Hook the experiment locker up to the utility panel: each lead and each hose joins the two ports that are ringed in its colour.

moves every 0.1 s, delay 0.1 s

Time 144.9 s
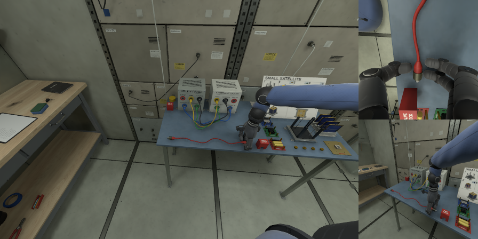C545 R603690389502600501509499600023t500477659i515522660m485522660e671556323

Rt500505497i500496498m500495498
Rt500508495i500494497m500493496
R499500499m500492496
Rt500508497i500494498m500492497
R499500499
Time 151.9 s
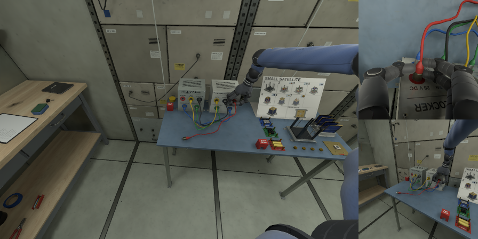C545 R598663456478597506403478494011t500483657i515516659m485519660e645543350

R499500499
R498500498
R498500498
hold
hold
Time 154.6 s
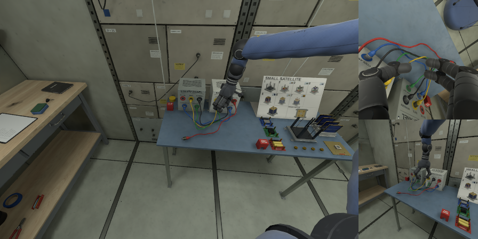C545 R563646421488599496431489429028t500474659i515525660m485524660e642524348

R456508470501481499500e482496512
R456510471501481499500e480496513
R456513472501481499500e477498515
R456516474501481499500e476501516
R457520476502482499500e474504517
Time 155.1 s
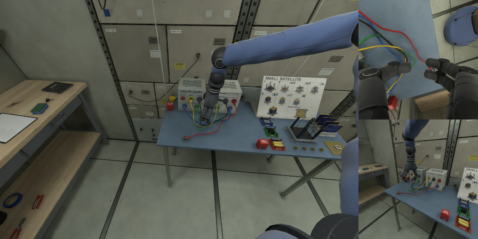C545 R540652405493600494460492409028t500474659i515525660m485524660e630522356

R458523478502482499500e472507518
R460528481502481500500e470510518
R463533485502481500500
R469536492502481500500
R477537498502481500500
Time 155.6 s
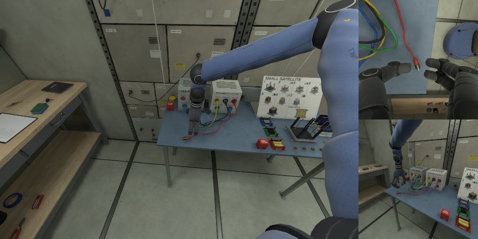C545 R519667395497600496494496400028t500474659i515525660m485524660e611526367

R486535502503481500500e491529509
R493529505503481500500e500527505
R498521506503482501500
R498513504503483501500
R499507501502490500500
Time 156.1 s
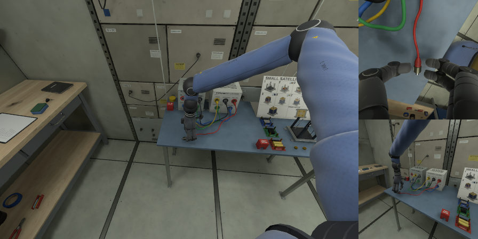C545 R513682398497600499529500404028t500474659i515525660m485524660e603538372

hold
hold
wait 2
R499500500
hold
hold
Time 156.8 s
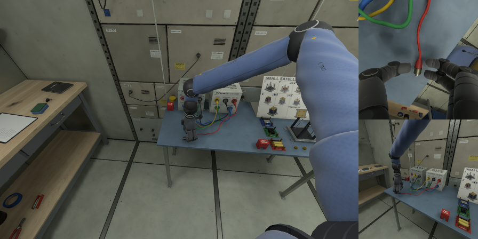C545 R513683398498600500534501406028t500474659i515525660m485524660e602538372

R500501499500501500500
R498506497500505500500
R496512496500509500500
R496514497500507500500
R498513499e508517499
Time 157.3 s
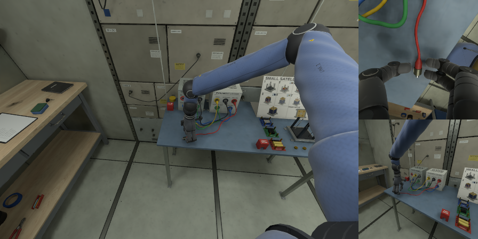C545 R513686398497600500527501404028t500474659i515525660m485524660e602541373

R499510499e511518498
R500506499e509513498
R500503499e507508498
Re506504498
hold
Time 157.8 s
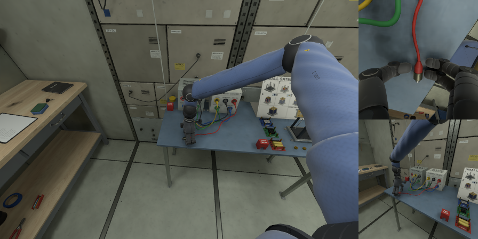C545 R513690397497600500525501403028t500474659i515525660m485524660e603548373

hold
R499501499t500504500i500496500m500496500
R499502499t500511500i500489500m500489500
Rt500502499i500498500m500498500
R499503499t500504497i500497498m500497498
Rt500507495i500496497m500494496
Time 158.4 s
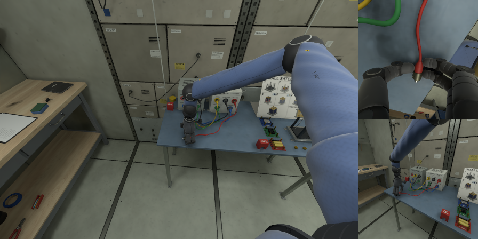C545 R513690398497600500525501403017t500480659i515518660m485519660e603548373

hold
Rt500508497i500494499m500492498
Rt500508497i500495499
Rm500491498
Rt500508496i500494498m500491497
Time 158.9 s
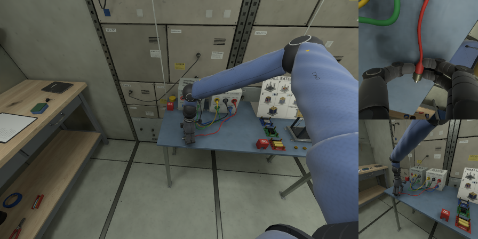C545 R512691397497600500525501403013t500482657i515516658m485519659e603549373

Rt500509496
Rm500490497
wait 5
R499496497
R499489495501502500500
R498480494502508500500
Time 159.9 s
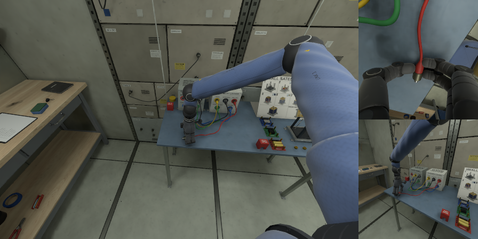C545 R513690397497600500525501403013t500482657i515516658m485519660e604548373

R496474495502514500500
R495471499502518500500
R495472504502519500500e503483497
R495474510502518499500e499485499
R493476513502518499500e497489500
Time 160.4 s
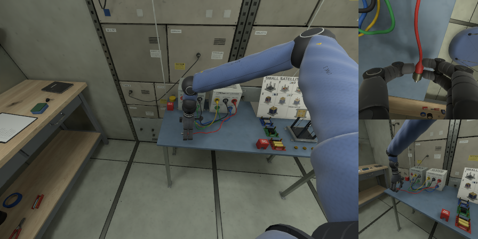C545 R511677397497600504500504400013t500482657i515516658m485519660e606542371

R494479516502518499500e496490500
R494480519502518499500
R494482522502518499500
R494485523502518499500
R495488524502518498500
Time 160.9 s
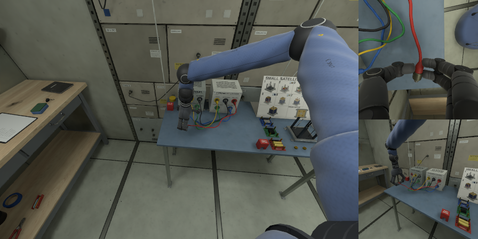C545 R508665406500600508467508406013t500482657i515516659m485519660e602537372

R495489525503518498500
R495491526503518498500
R496492527502518498500e484494504
R496494527502518498500e477485504
R497494528502518498500e477484503
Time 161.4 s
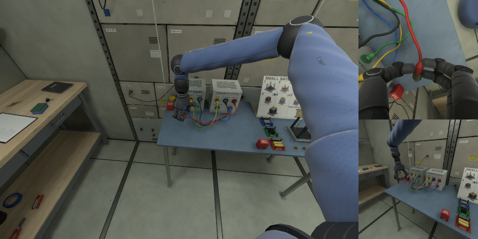C545 R506660421506599510437512423013t500482657i515516659m485519660e593535375

R497496527502518498500e480493503
R498497527502518498500
R499499527502518498500
R498501528502518498500e476500504
R499502528502518497500e468496504
